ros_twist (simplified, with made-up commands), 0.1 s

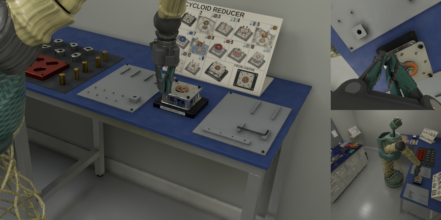R 625 -192 76, 0 0 -100, 87 -49 0, 12. Base. Camera -329 -1062 722, 64 58 -50, 69 -72 5

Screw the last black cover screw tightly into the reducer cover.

twist: {linear: {x: 0.041, y: -0.010, z: -0.001}, angular: {x: 0.00, y: 0.00, z: 0.00}}
gripper: {position: 0.012}
cmd_vel: {linear: {x: 0.000, y: 0.000}, angular: {z: 0.00}}
